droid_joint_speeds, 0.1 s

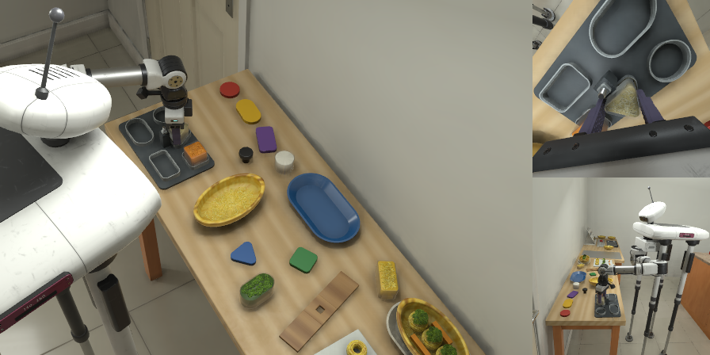R joints -95 101 93 120 82 82 16, 586 243 42, 0 0 -100, 64 77 0, 53. Torso joints 605. Base. Camera -113 -763 1418, 45 42 -79, 73 -69 5

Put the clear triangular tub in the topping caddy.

[0.00, 0.00, 0.00, 0.00, 0.00, 0.00, 0.00, 0.42, 0.000, 0.000, 0.000, 0.00]
